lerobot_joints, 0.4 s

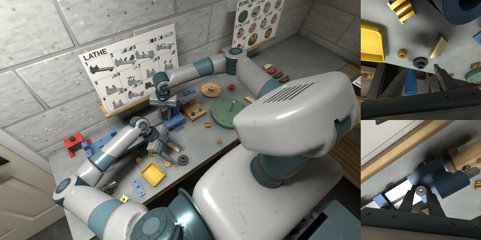R joints 81 23 -95 97 -100 83 -65, 591 -62 95, 0 0 -100, -64 -77 0, 33. L joints 53 30 -75 109 95 -79 112, 383 0 60, -49 -42 -77, 65 -76 0, 80. Torso joints 808. Base. Camera 48 221 926, 47 -33 -82, -56 -83 1
{"right_j1.pos": 80.8, "right_j2.pos": 22.8, "right_j3.pos": -95.2, "right_j4.pos": 97.2, "right_j5.pos": -99.6, "right_j6.pos": 82.6, "right_j7.pos": -64.9, "right_grip.pos": 26, "left_j1.pos": 52.9, "left_j2.pos": 29.6, "left_j3.pos": -75.2, "left_j4.pos": 109.3, "left_j5.pos": 94.8, "left_j6.pos": -78.7, "left_j7.pos": 112.3, "left_grip.pos": 63, "t1.pos": 808.4, "forward.pos": 0.0, "left.pos": 0.0, "turn_left.pos": 0.0}

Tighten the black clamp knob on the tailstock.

{"right_j1.pos": 80.6, "right_j2.pos": 23.1, "right_j3.pos": -94.9, "right_j4.pos": 97.8, "right_j5.pos": -100.2, "right_j6.pos": 82.7, "right_j7.pos": -59.4, "right_grip.pos": 0, "left_j1.pos": 52.9, "left_j2.pos": 29.6, "left_j3.pos": -75.2, "left_j4.pos": 109.3, "left_j5.pos": 94.8, "left_j6.pos": -78.7, "left_j7.pos": 112.3, "left_grip.pos": 63, "t1.pos": 808.3, "forward.pos": 0.0, "left.pos": 0.1, "turn_left.pos": 0.0}
